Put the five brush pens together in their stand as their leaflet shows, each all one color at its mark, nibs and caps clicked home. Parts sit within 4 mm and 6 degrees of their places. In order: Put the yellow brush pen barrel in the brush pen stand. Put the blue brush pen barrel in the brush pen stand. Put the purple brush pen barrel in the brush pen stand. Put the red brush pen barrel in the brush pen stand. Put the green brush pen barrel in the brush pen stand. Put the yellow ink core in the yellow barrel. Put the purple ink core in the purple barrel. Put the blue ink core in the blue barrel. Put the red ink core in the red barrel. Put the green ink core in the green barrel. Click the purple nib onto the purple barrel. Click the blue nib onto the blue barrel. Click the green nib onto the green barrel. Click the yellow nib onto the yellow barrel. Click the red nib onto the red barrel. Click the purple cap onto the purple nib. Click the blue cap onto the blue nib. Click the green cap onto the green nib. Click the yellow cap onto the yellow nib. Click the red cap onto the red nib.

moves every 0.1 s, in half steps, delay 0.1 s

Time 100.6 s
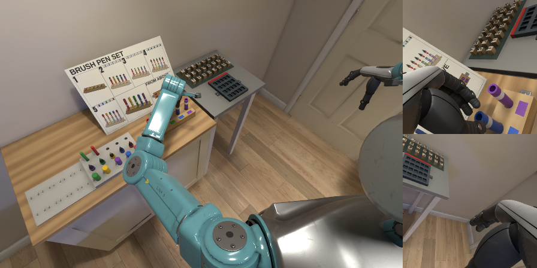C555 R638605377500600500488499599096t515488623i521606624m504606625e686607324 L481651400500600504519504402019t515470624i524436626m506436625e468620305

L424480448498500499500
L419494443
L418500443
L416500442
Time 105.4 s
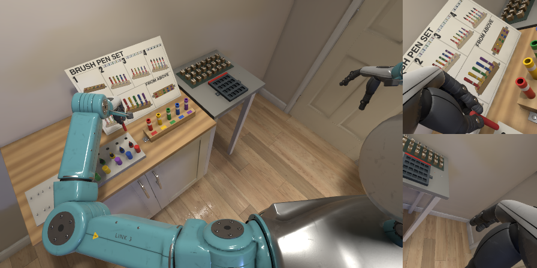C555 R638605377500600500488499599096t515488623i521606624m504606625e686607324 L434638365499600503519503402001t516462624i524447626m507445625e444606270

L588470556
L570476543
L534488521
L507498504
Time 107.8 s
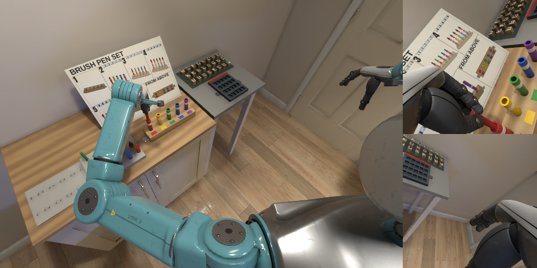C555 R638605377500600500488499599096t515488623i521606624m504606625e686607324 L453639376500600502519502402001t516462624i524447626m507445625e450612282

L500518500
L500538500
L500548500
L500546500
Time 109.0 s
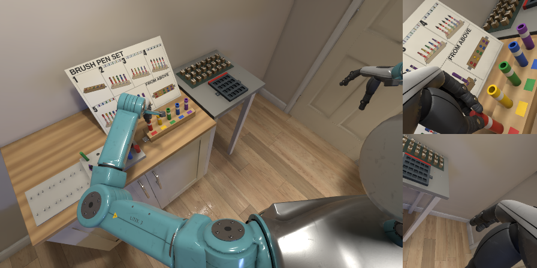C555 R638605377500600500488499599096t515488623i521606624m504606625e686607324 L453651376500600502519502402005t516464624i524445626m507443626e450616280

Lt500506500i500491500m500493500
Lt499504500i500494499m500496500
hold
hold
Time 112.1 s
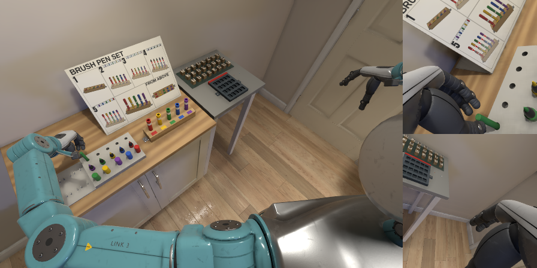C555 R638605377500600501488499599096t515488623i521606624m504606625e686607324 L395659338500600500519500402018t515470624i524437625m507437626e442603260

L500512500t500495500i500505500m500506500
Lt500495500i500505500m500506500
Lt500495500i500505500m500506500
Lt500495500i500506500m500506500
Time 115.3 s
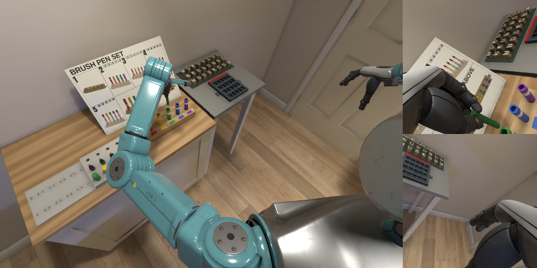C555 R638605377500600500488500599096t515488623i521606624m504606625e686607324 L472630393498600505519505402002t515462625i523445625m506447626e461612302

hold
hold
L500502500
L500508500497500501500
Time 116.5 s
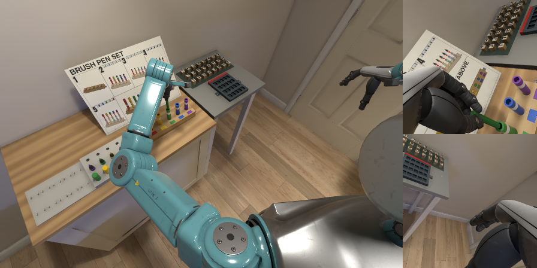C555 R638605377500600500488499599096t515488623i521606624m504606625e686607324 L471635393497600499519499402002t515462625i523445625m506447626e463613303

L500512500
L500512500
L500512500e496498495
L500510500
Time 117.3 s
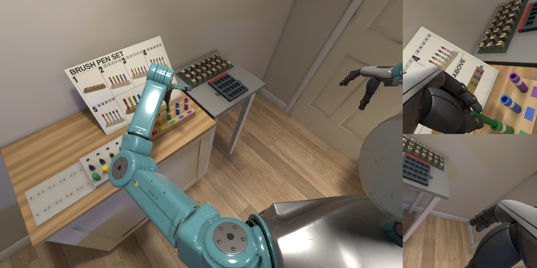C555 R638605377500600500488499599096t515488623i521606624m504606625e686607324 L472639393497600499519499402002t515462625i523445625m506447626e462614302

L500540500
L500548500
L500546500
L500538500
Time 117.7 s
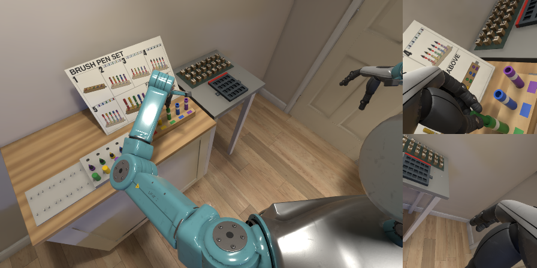C555 R638605377500600500488499599096t515488623i521606624m504606625e686607324 L471645393497600499519499402002t515462625i523445625m506447626e462616301

L500526500t500496498i500503499m500501499
L500514500t500499500i500501500m500501500
Lt500501500i500499500m500499500
Lt500501500i499498500m500499500
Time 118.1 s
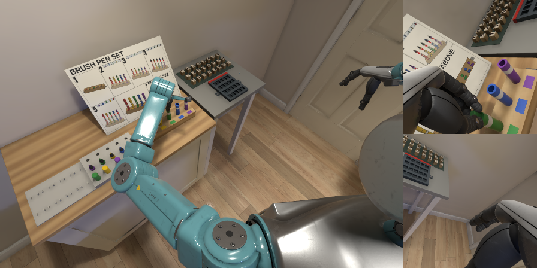C555 R638605377500600500488499599096t515488623i521606624m504606625e686607324 L471652393497600499519499402003t515463625i524444626m506446626e463619300

Lt500502500i499498500m500498500
Lt500503500i500498500m500497500
Lt500505500i500495500m500492500
Lt500506500i500494500m500491500
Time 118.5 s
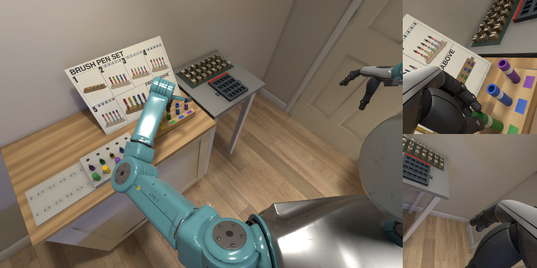C555 R638605377500600501488499599096t515488623i521606624m504606625e686607324 L471652393497600499519499402008t514466625i523442626m506444626e463619300

Lt501504500m500494500
hold
hold
hold
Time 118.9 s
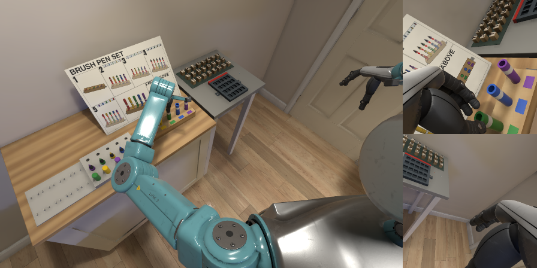C555 R638605377500600500488499599096t515488623i521606624m504606625e686607324 L472651393497600499519499402019t515470625i523436626m506436626e463619300

hold
hold
L472486475500502500500t500503500i501497500m500497500
L444474448500506500500
L423478429501508498500
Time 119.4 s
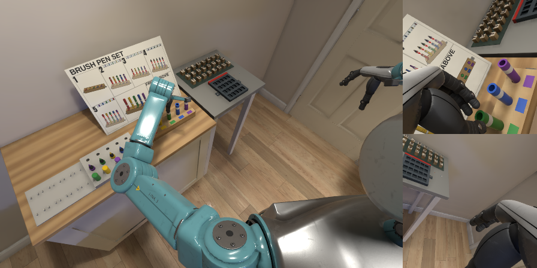C555 R638606377500600500488500599096t515488623i521606624m504606625e686607324 L470650391497600499519499402020t515471625i523435626m506436626e461618298

L418492425499508497500
L417500424498510499500
L418504422500510500500
L416510421501508498500
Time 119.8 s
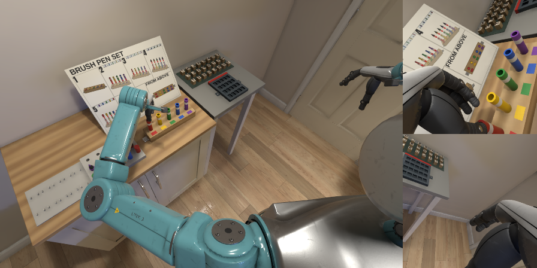C555 R638605377500600500488499599096t515488623i521606624m504606625e686607324 L453648375498600499512499401025t515473625i524433626m506433626e450614281

L416516421499508497500
L417520424499510497500
L418522425498510499500
L418524425500508500500
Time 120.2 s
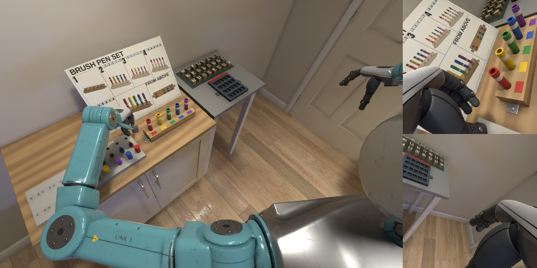C555 R638605377500600500488499599096t515488623i521606624m504606625e686607324 L435651359499600500505500400025t515473625i524433626m506433626e443606263

L418526425501508498500
L418524425499508497500
L418524425498508499500
L418524425500510500500
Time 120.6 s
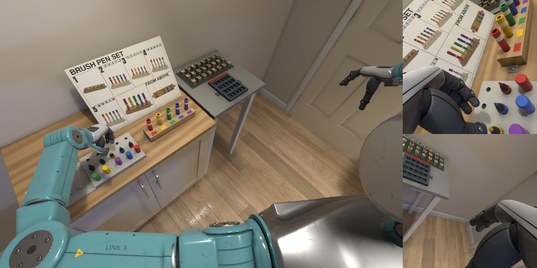C555 R638605377500600501488499599096t515488623i521606624m504606625e686607324 L417656342500600500499500400025t515473625i524433626m506433626e441593254

L424522428501510498500
L454512456
L485504485500502500500
hold
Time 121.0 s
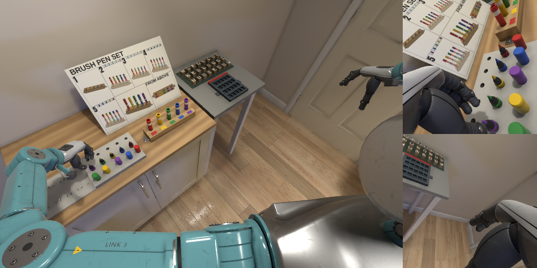C555 R638605376500600501488499599096t515488623i521606624m504606625e686607324 L403660329501600500493500400025t515473625i524433626m506433626e441591253

hold
hold
hold
L500514500
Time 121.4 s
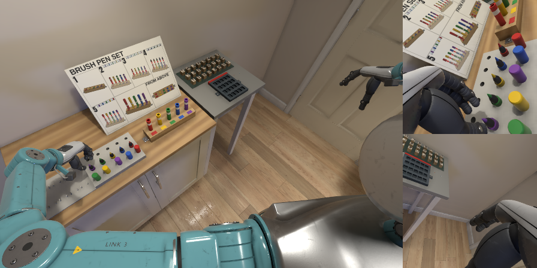C555 R638605377500600500488499599096t515488623i521606624m504606625e686607324 L403660329500600500493500400025t515473625i524433626m506433626e441590253

L500528500
L500538500
L500538500
L500538500
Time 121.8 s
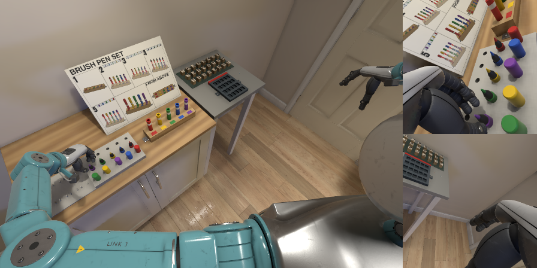C555 R638605377500600501488499599096t515488623i521606624m504606625e686607324 L403665329500600500493500400025t515473625i524433626m506433626e441594254

L500534500t500495500i500504500m500504500
L500524500t500493500i500506500m500506500
L500514500i500507500m500506500
Lt500494500i500507500m500506500
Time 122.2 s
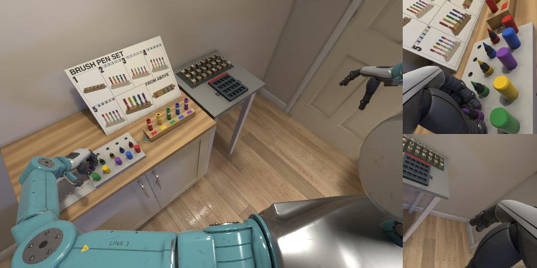C555 R638605377500600500488499599096t515488623i521606624m504606625e686607324 L403672329500600500493500400016t515468625i524437626m506438626e442600255

Lt500499499i499507499m500506499
Lt500495498i499503498m500503498
L500504500t501487496i498505498m500505497
Lt502479493i498508497m500507496
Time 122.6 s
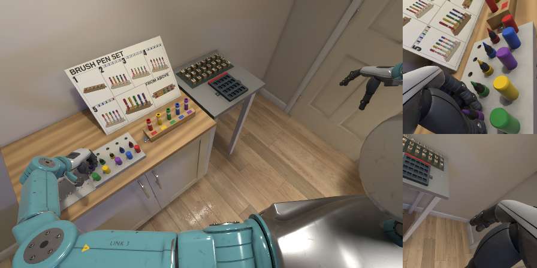C555 R638605377500600500488499599096t515488623i521606624m504606625e686607324 L403672329500600500493500400012t515468625i524441625m506441625e442600255

Lt502478492i498509497m500508496
L500500500i498510497m500509496
L500488500t502480493i498510496
L501470503
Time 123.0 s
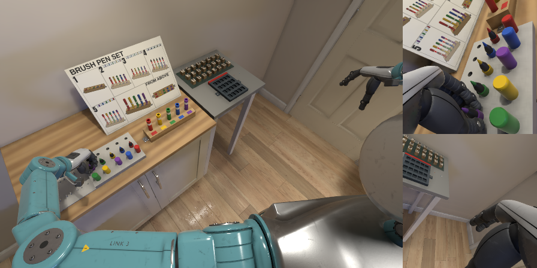C555 R638605377500600500488499599096t515488623i521606624m504606625e686607324 L403672329500600500493500400010t515466624i524440626m507440625e442600255

L510442510t502481493
L525426521
L547436542
L567456560
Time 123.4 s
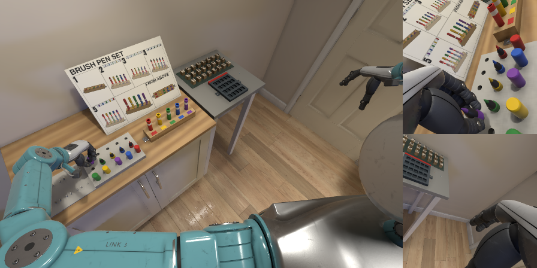C555 R638605377500600501488499599096t515488623i521606624m504606625e686607324 L406660332500600500493500400010t515466624i524441625m507441625e441592253

L577472571
L578476573
L578476573e504550530
L578474573e507546541
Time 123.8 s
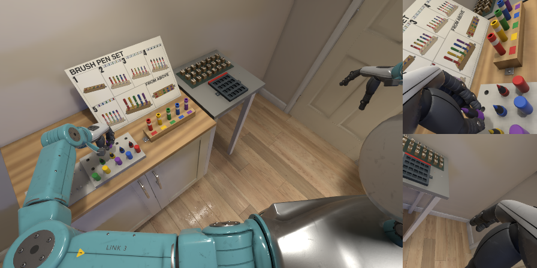C555 R638605377500600500488500599096t515488623i521606624m504606625e686607324 L420654345500600500493500400010t515466624i524441625m507441625e441596255

L578474573503500499500e510550552
L578478573e515550559
L578478573
L579480572
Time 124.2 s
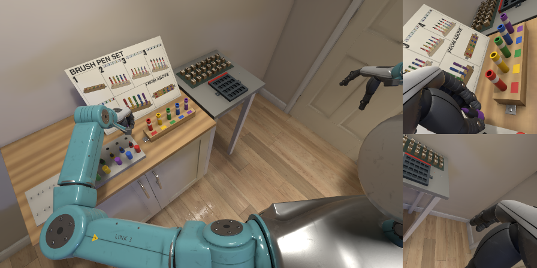C555 R638605377500600501488499599096t515488623i521606624m504606625e686607324 L439649363501600501493501400010t515466624i524441625m507441625e444606266

L581486573
L581494573502500501500
L580498574
L580500574
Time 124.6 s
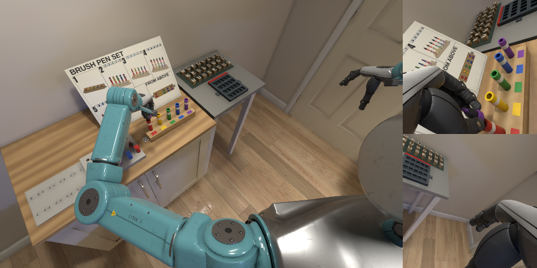C555 R638605377500600501488499599096t515488623i521606624m504606625e686607324 L456646378500600501493501400010t515466624i524441625m507441625e450613282

L580500574
L581500573
L581500573
L581502573
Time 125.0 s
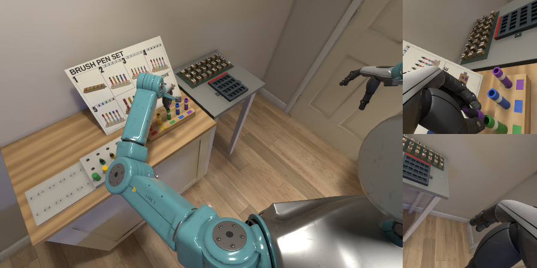C555 R638605377500600501488499599096t515488623i521606624m504606625e686607324 L474646394500600501493501400010t515466624i524441625m507441625e460616299

L580504574
L574506569
L547504542
L517500514
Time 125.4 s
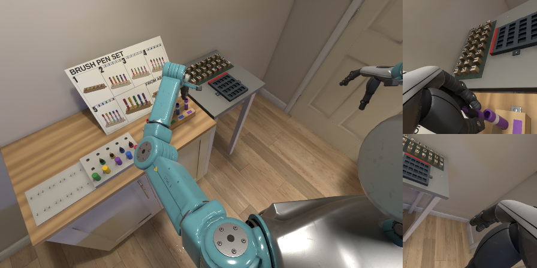C555 R638605377500600500488500599096t515488623i521606624m504606625e686607324 L490647409500600501493501400010t515466624i524441625m507441625e475615314

hold
L498500499503500499500
hold
hold
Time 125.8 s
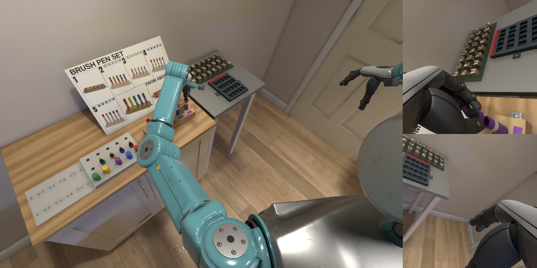C555 R638605377500600501488499599096t515488623i521606624m504606625e686607324 L490647409500600502493502400010t515466624i524441625m507441625e477614315

L498502499
L498506499
L499510497499500502500
L499512497
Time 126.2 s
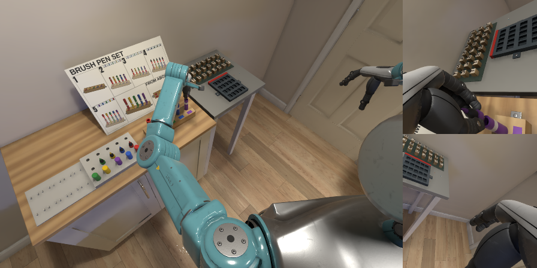C555 R638605377500600500488499599096t515488623i521606624m504606625e686607324 L490647409500600502493502400010t515466624i524441625m507441625e477615315

L500512500
L500512500
L500512500
L500510500
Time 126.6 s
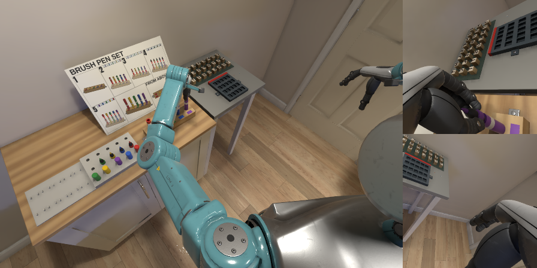C555 R638605377500600500488499599096t515488623i521606624m504606625e686607324 L490650409500600502493502400010t515466624i524441625m507441625e477616314

L500510500
L500512500
L500512500
L500516500i499509497m499510495
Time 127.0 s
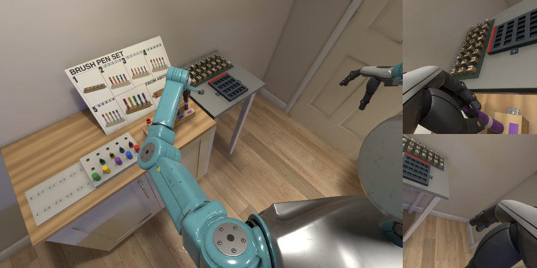C555 R638605376500600501488499599096t515488623i521606624m504606625e686607324 L490652409500600502493502400010t515466624i524441625m507441625e477617314

L500520500
L500500500
hold
L500502500
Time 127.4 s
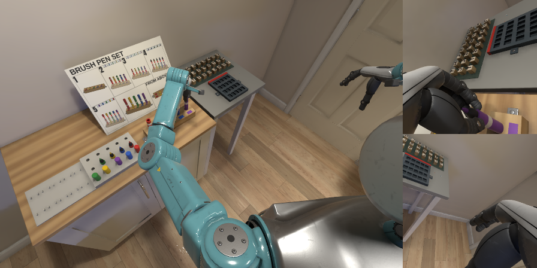C555 R638605376500600501488499599096t515488623i521606624m504606625e686607324 L490652409500600502493502400010t515466624i525441625m507441625e477617314

hold
hold
hold
L500494500
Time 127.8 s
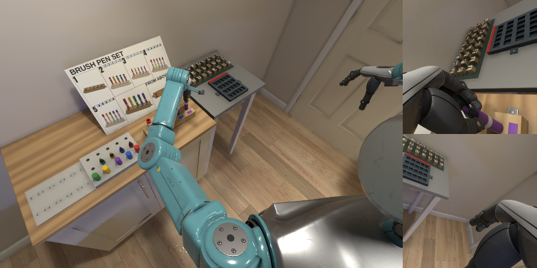C555 R638605376500600501488499599096t515488623i521606624m504606625e686607324 L490652409500600502493502400010t515466624i525441625m507441625e477617314

L498488499
L500488500
L500494500
hold
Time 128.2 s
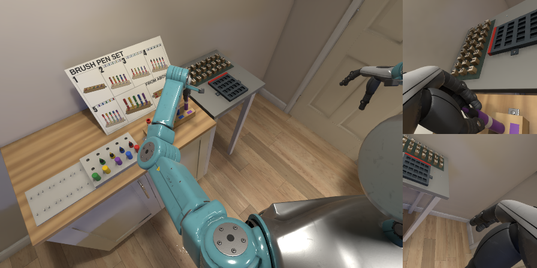C555 R638605377500600501488499599096t515488623i521606624m504606625e686607324 L490650409500600502493502400010t515466624i525441625m507441625e477616314

hold
L500506500t502485495i498507498m499507497
L500512500t501495499i499502499m500503499
L500510500t500501500i500499500m500499500
L500504500t500501500i500499500m500499500
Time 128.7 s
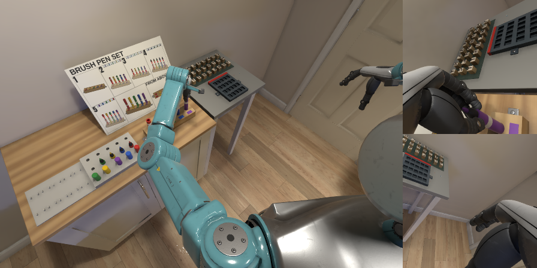C555 R638605377500600501488499599096t515488623i521606624m504606625e686607324 L490651409500600502493502400011t516466624i525440626m506440625e477617314

Lt500501500i500498500m500498500
L500494500t500502500i500498500m500498500
L498464499t500505500i500494500m500494500
L492434493
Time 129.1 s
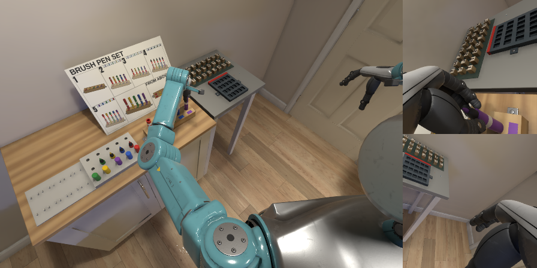C555 R638605377500600501488499599096t515488623i521606624m504606625e686607324 L490652409500600502493502400015t516468624i525438626m506438625e477617314

L468438471i499497500
L443464445m500499500
L428492432
L423508429
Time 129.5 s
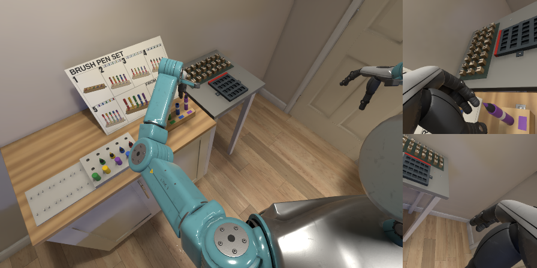C555 R638605377500600500488499599096t515488623i521606624m504606625e686607324 L486641405499600502493502400025t516473624i524433626m506433625e470614310

L423516429
L424518428498500499500
L424518428
L423518429
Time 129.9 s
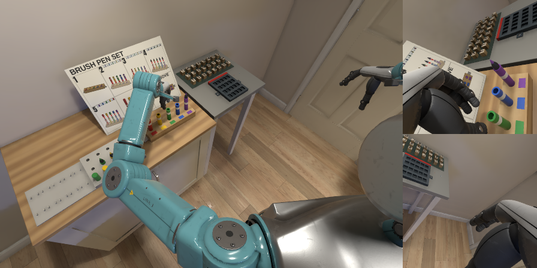C555 R638605377500600500488499599096t515488623i521606624m504606625e686607324 L468643388500600502494502400025t516473624i524433626m506433625e458616295

L423518429498502499500e458482424
L423520429e461476423
L424524430498500499500
L426532431
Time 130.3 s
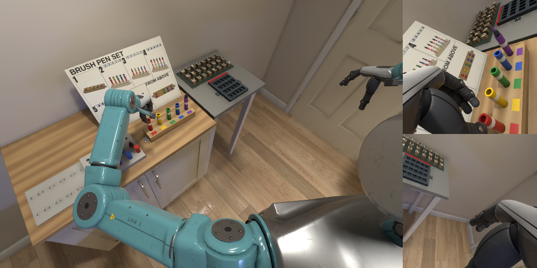C555 R638605377500600501488499599096t515488623i521606624m504606625e686607324 L451647373500600501493501400025t516473624i524433626m506433625e448613278

L428538432
L430544433
L430546433498500499500
L433542440
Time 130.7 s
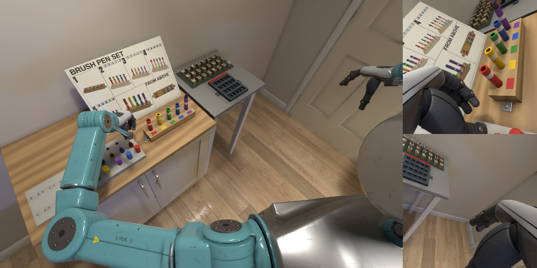C555 R638605377500600501488499599096t515488623i521606624m504606625e686607324 L436655358500600501493501400025t516473624i524433626m506433625e443608263

L457526462
hold
hold
L500500500
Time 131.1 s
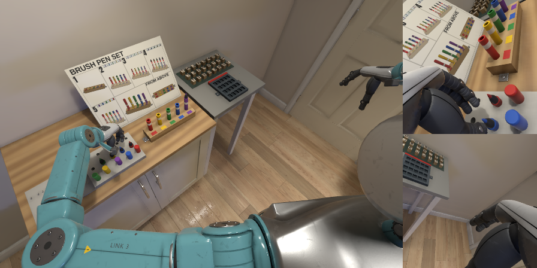C555 R638605377500600501488499599096t515488623i521606624m504606625e686607324 L426660350501600501493501400025t516473624i524433626m506433625e442603258

L501504498
L501514498499498502500
L501526498
L501534498497500501500
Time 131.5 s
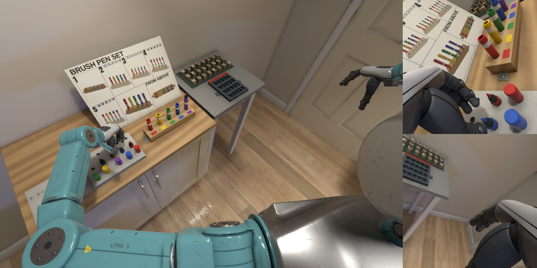C555 R638605377500600501488499599096t515488623i521606624m504606625e686607324 L426661349500600500493500400025t516473624i524433626m506433625e442603258

L500538500
L502538501
L500536500t500497500i500504500m500503500
L500526500t500495500i500506500m500505500
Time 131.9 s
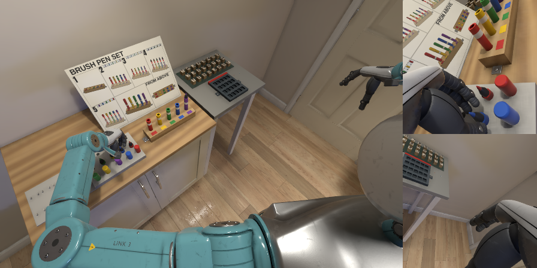C555 R638605377500600500488499599096t515488623i521606624m504606625e686607324 L427669349500600499493499400025t516473624i524433626m506433625e443608259

L500512500t500495500i500506500m500505500
L500504500t499495500i500506500m500505500
Lt499496500i500506500m500505500
Lt500501500m500501500
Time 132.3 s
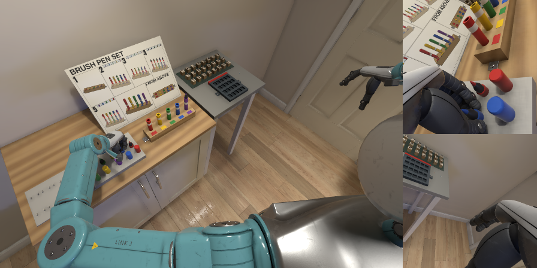C555 R638605377500600501488499599096t515488623i521606624m504606625e686607324 L427672349500600499493499400014t515468625i524439626m506438626e444610259

Lt501493497i499504498m500503498
Lt502484495i498506497m499506497
Lt502479493i498509496m499509496
L501500498
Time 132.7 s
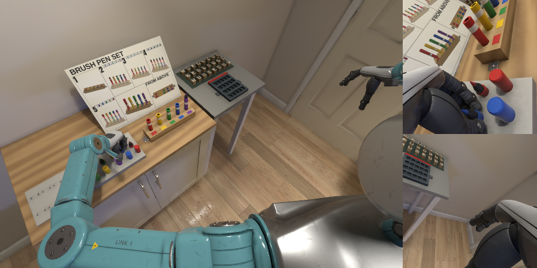C555 R638605377500600500488499599096t515488623i521606624m504606625e686607324 L427672349500600499493499400012t515468624i524442626m507440625e444610259

L500486500i498510497m500509496
L502468501
L512438511i498510496
L528418525
